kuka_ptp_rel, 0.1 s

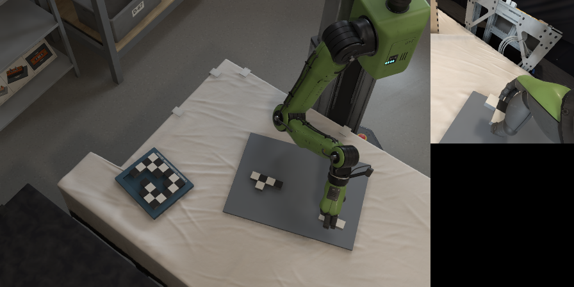R joints -3 25 126 -94 54, 437 -301 80, 8 7 -99, 72 -70 0, 51, tips 15 12 124, 24 78 125, 6 78 125, -10 43 56. Torso joints 661. Base. Camera 1014 -872 1753, -49 16 -86, 32 95 -1

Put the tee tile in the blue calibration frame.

GRIP(36.1)
SET_base({forward 5.9, left -0.1, turn_left -2.05})
